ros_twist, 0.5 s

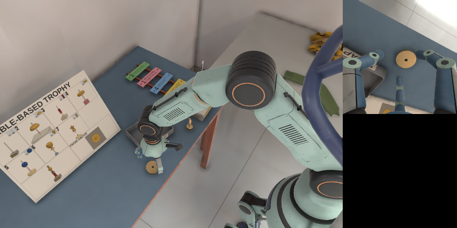R 470 162 47, 0 0 -100, 6 100 0, 75, tips 0 -46 147, 39 23 147, -40 23 146. Base. Camera 131 526 976, 36 -49 -79, -81 -59 0

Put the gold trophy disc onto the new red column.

twist: {linear: {x: -0.004, y: -0.003, z: -0.060}, angular: {x: 0.00, y: 0.00, z: 0.00}}
gripper: {position: 0.062}
thumb: {thumb_x: 0.000, thumb_y: 0.018, thumb_z: 0.000}
index: {index_x: -0.014, index_y: -0.009, index_z: 0.000}
middle: {middle_x: 0.016, middle_y: -0.009, middle_z: 0.000}
cmd_vel: {linear: {x: 0.000, y: 0.000}, angular: {z: 0.000}}
